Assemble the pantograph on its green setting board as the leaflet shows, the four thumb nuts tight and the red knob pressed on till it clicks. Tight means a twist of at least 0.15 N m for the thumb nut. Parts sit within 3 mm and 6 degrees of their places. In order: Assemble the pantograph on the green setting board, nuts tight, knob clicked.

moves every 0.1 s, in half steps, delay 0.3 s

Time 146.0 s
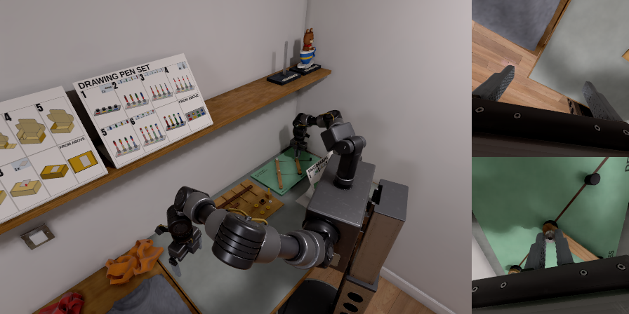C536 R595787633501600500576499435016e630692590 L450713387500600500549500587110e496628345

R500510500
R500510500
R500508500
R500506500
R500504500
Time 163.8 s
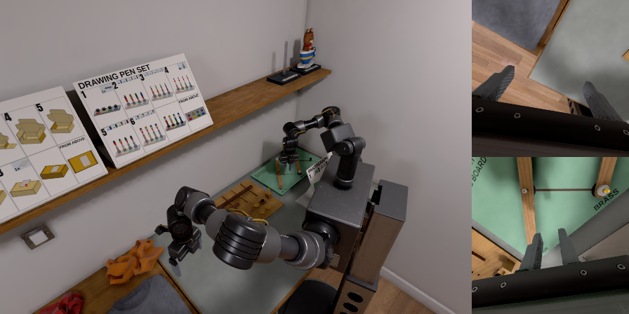C536 R565775580500600501597500526026e621685590 L450713387500600500549500587110e497629346

R402500433500470500500
R402502433499470502500
R402502431499470502500e388492464
R405502430500472500500
R409502428500472500500
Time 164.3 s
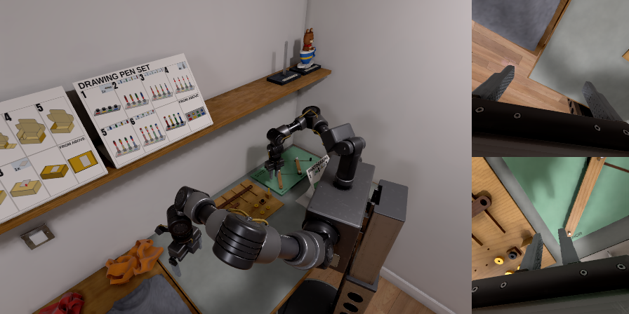C536 R541775564500600500587499550026e592684586 L450713387500600500549500587110e497629346

R410502424500476500500
R411502422499476502500
R412504420499478502500
R413504419499478502500
R413504419502478501503e411500422
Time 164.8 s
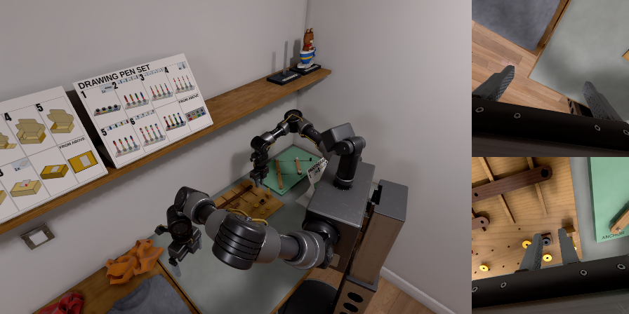C536 R519776546501600500573499568026e566683574 L450713387500600500549500587110e496628346

R415506420502478501500
R416506422500478500500
R420510427499482502497
R425514431499484502500
R439522443499488502500
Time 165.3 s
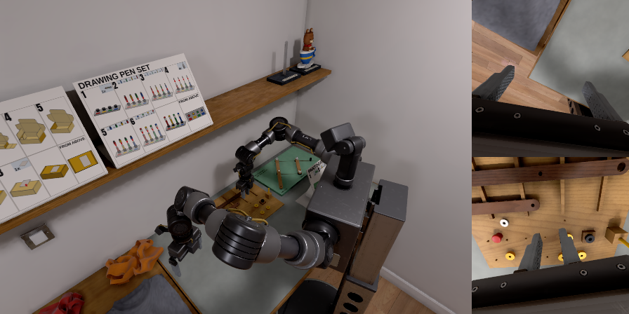C536 R498777527501600500559499580029e545684556 L450713387500600500549500587110e496628346

R452526454500490500500
R468532471
R479534480
R490532493501500503500
R496526498
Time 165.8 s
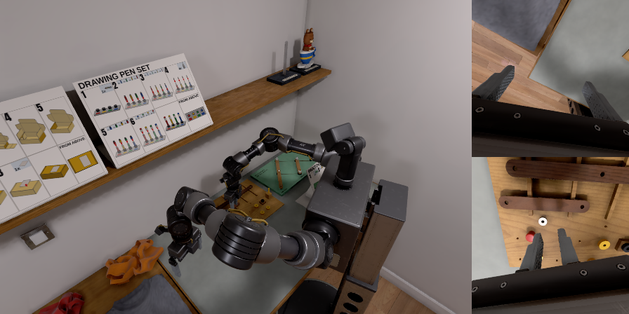C536 R483783513501600500551500586025e534689538 L450713387500600500549500587110e496628346

R499518502
R500512500
hold
hold
hold
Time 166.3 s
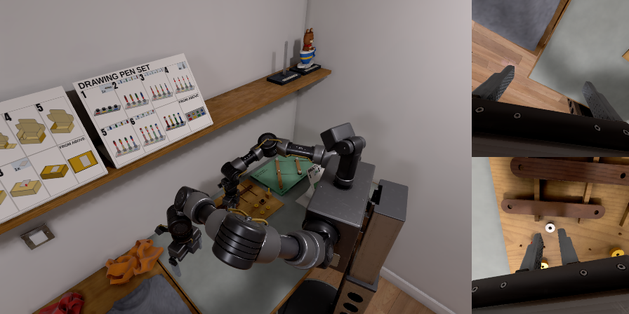C536 R482789513500600500551500586025e533694536 L450713387500600500549500587110e496628346

hold
R502502501
R502504501
R500506500
R500508500
R500512500
R502514501
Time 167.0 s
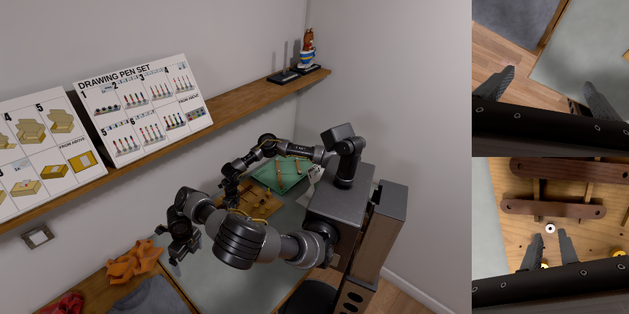C536 R482789512500600500551500586025e533694536 L450713387500600500549500587110e496628346

R500512500
R500512500
R500512500
R502514501
R502512501
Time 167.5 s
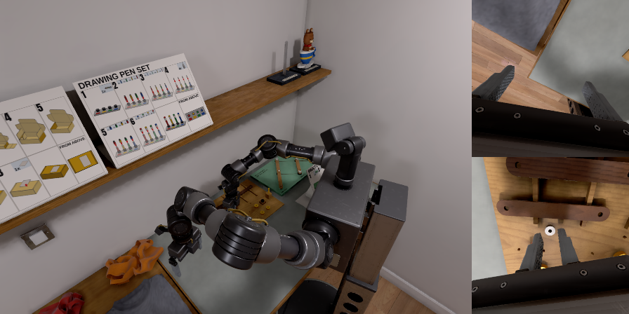C536 R482792512500600500551500586025e532696536 L450713387500600500549500587110e496628346

R502512501
R500512500
R500512500
R500510500
R500508500
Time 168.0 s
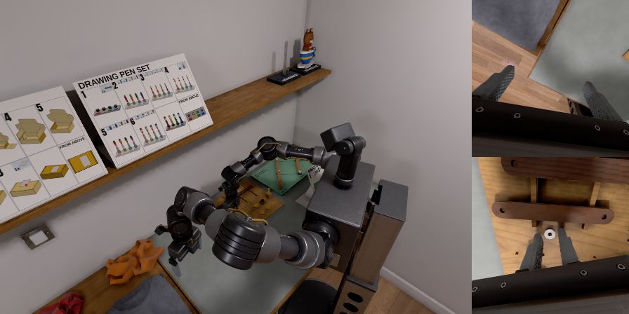C536 R482795513500600500551500586025e532699535 L450713387500600500549500587110e496628346

hold
R500502500
hold
hold
R500500500500500500475
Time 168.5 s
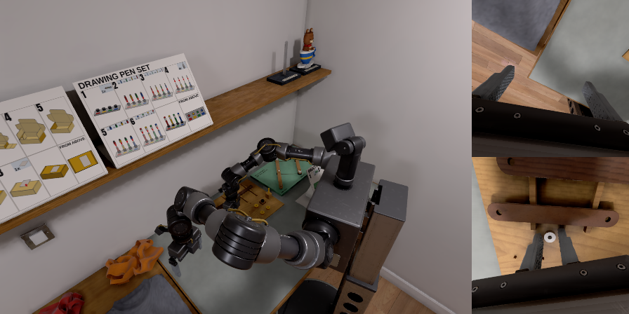C536 R482797513500600500551500586025e532700535 L450713387500600500549500587110e496628346

hold
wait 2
R501498498
R500494500
R500484500
R502474501
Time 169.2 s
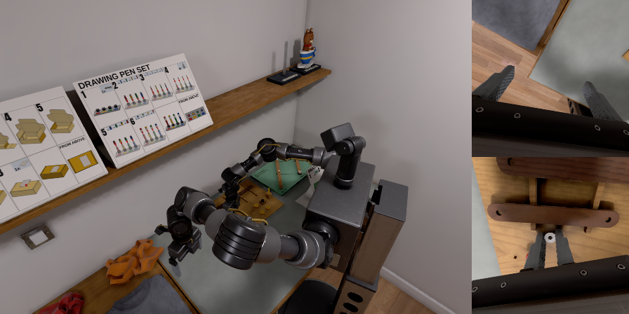C536 R482797512500600500551500586017e532700535 L450713387500600500549500587110e496628346

R504466502
R504458504e502464510
R511452510501502498500
R518452518500504500500
R530456530498508499500
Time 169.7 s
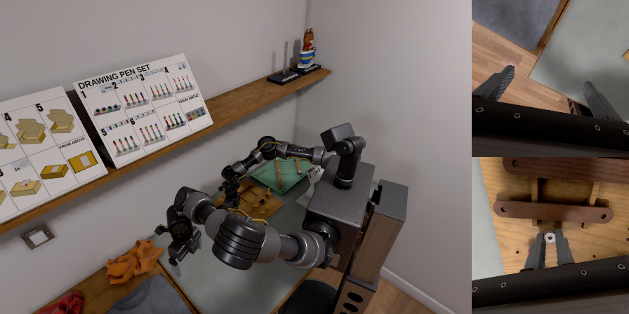C536 R482792513499600500551500586017e533695536 L450713387500600500549500587110e496628346

R539458544498510499500
R547462553499514497500
R554466558500516500500
R558470563500520500500
R564478570500522500500
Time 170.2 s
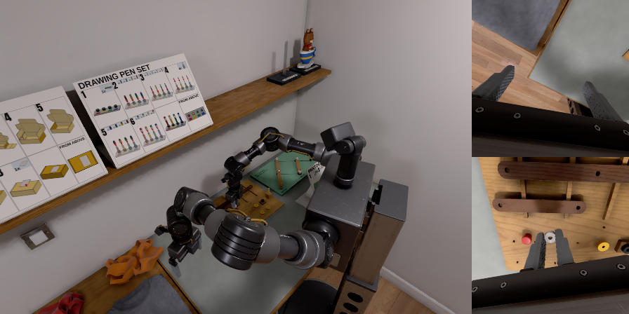C536 R489781519500600500556500583017e539687548 L450713387500600500549500587110e496628345

R567484576501526498500e564482568
R571490582501530498500e569470563
R574494584498532499500
R576494585498534499500
R577496588500534500500e587494563
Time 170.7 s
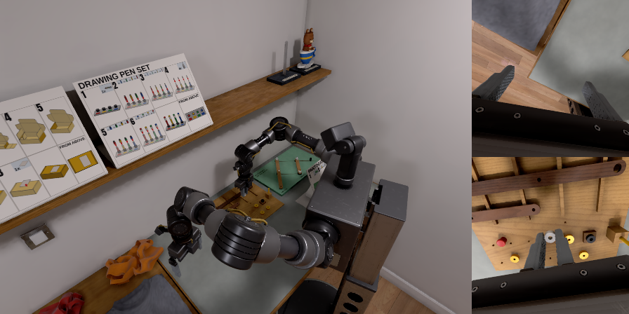C536 R504775536500600501570500571017e554682565 L450713387500600500549500587110e496628346

R576498589501536498500
R577498588501536498500
R576498585500534500500
R576494585500534500500
R576494585500534500500
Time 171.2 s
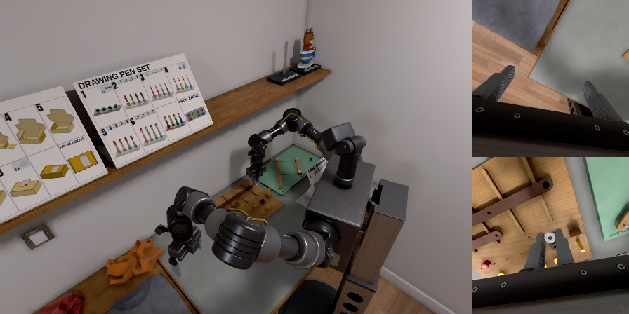C536 R522774557500600500588500548017e575680579 L450713387500600500549500587110e496628345

R576496585500536500500e589498527
R577496588500536500500
R574498584501532498500
R572498580501528498500
R564504570501522498500
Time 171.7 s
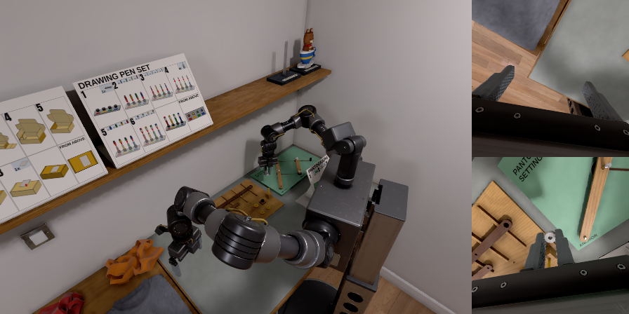C536 R541773578500600500598500520017e598681588 L450713387500600500549500587110e496628346

R551506559500516500500
R539510544500510500500
R527514531
R517516520
R509518509
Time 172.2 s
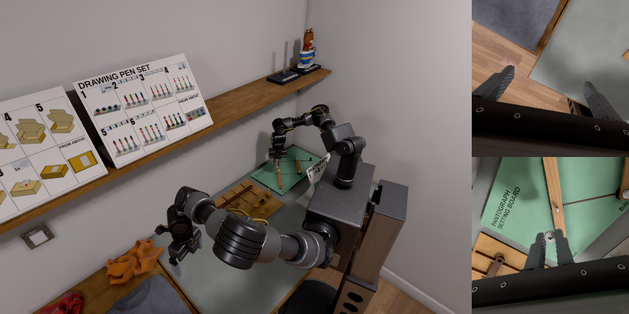C536 R556774595500600499600500500017e613683590 L450713387500600500549500587110e496628346

R503514504502500501500
R500510500
hold
R501502498
hold
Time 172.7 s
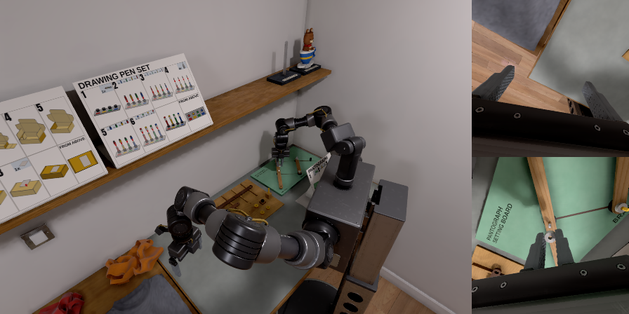C536 R559778599500600500600500499017e614685590 L450713387500600500549500587110e496628346

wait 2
R500502500
hold
R500506500
R500508500
R500512500
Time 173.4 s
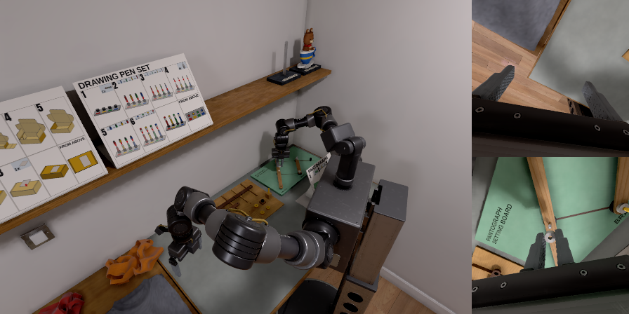C536 R559778598500600500600500499017e615686590 L450713387500600500549500587110e496628346

R499512502
R499514502e489498499
R500512500
R500512500
R498512499
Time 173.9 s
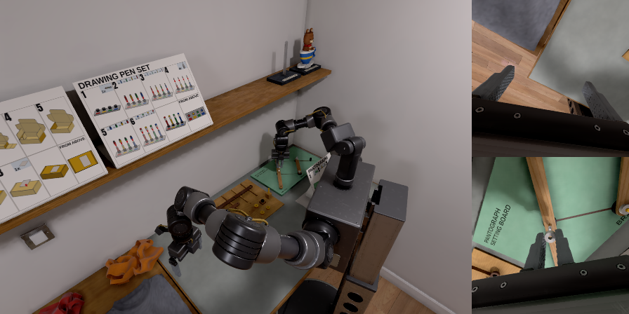C536 R559781599500600500600500499017e614686590 L450713387500600500549500587110e496628346

R500510500
R500508500
R500508500
R498508499
R498506499
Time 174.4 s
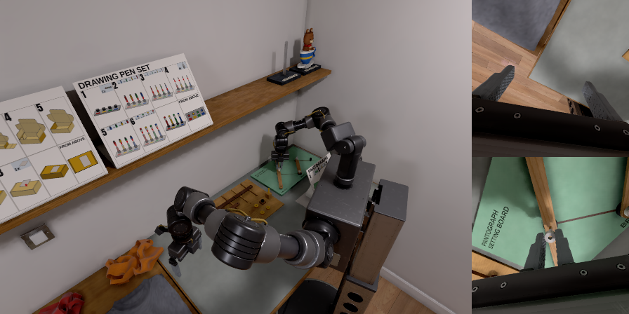C536 R559784599500600500600500499017e613687590 L450713387500600500549500587110e496628345

R500504500
R500506500
R500508500
R500512500
R502512501
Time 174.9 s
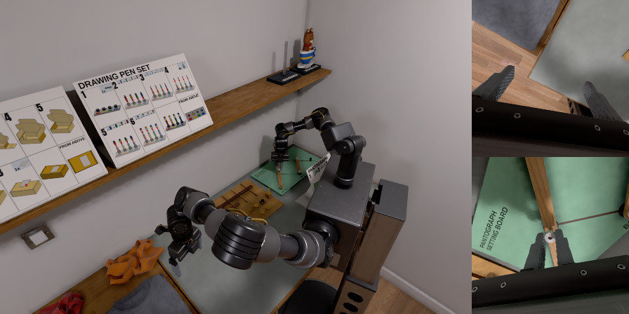C536 R559785599500600500600500499017e612688590 L450713387500600500549500587110e496628345

R502512501
R500512500
R500512500
R500512500
R500510500
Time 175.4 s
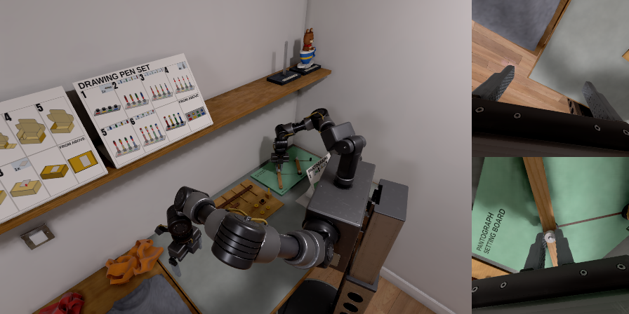C536 R559788599500600500600500499017e612689590 L450713387500600500549500587110e496628345

R500508500
R500506500
hold
hold
hold
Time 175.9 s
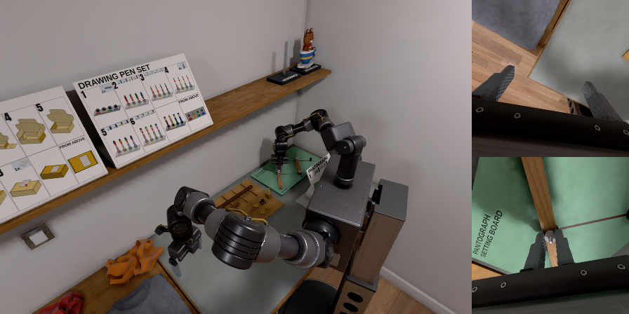C536 R559791599500600500600500499017e611691590 L450713387500600500549500587110e496628345

R500502500500500500515
R500502500500500500510
hold
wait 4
R501498498
hold
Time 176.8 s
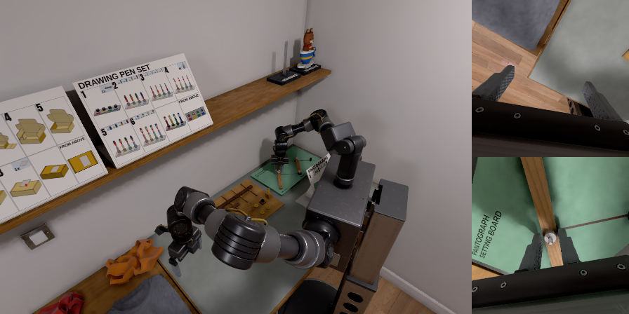C536 R559791599500600500600500499027e611691590 L450713387500600500549500587110e496628345

hold
hold
R500494500
R500488500
R498478499
R497468496
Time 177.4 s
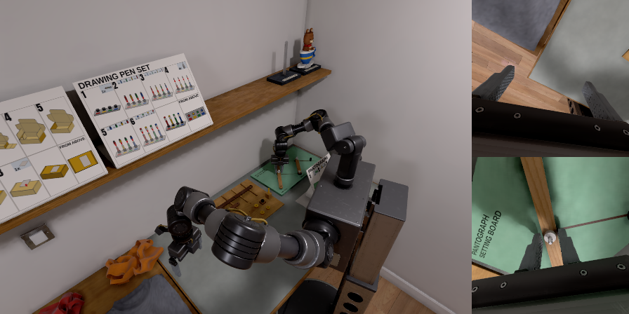C536 R559791599500600500600500499027e611691590 L450713387500600500549500587110e496628345

R490460488500504500500
R479458480500508500500
R461462465500512500500
R450468453498514499500
R436474439498518499500
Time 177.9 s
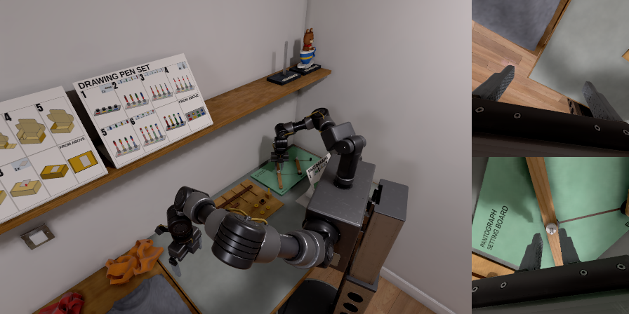C536 R557783597500600500600500496027e612687590 L450713387500600500549500587110e496628345

R427482430499522497505e424486487
R419488424500524500500
R417494420500524500503
R418498419500524500500
R416502418500526500500e407502467
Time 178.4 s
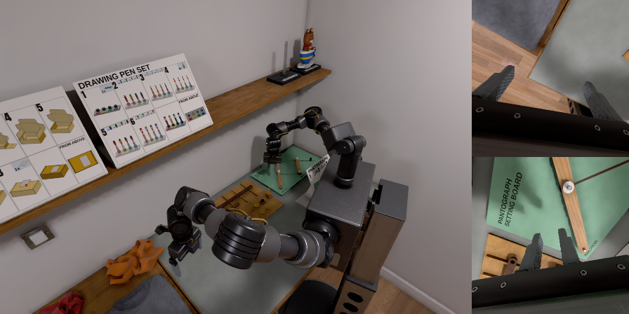C536 R541777582500600500598500481032e597684588 L450713387500600500549500587110e496628345

R415502420500526500500
R412502420500526500500
R413502419500526500500e404496446
R416504418499524502503e409490441
R417502416499524502500
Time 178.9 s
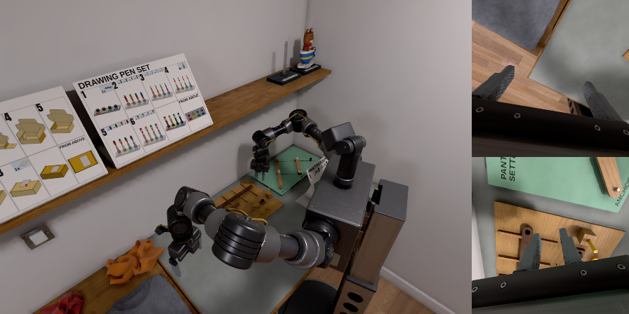C536 R521777563501600500592500460030e574685579 L450713387500600500549500587110e496628346

R414500417500524500500
R415504415500526500500
R413502414500526500500
R419504417500524500500
R421504420499522502500e433510411
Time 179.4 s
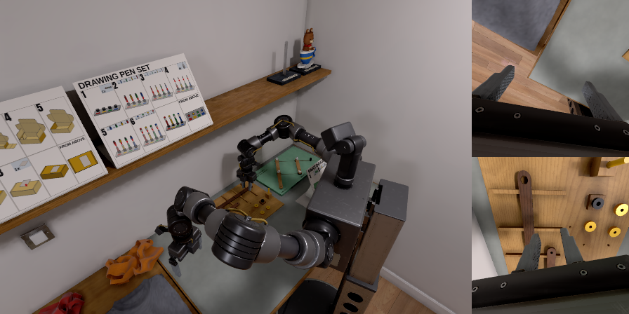C536 R500778542501600500581499442033e552686563 L450713387500600500549500587110e496628345

R429508431501518503505 Le502502501
R438514440501514503500
R452520454500510500500
R469532469500506500497
R481528484
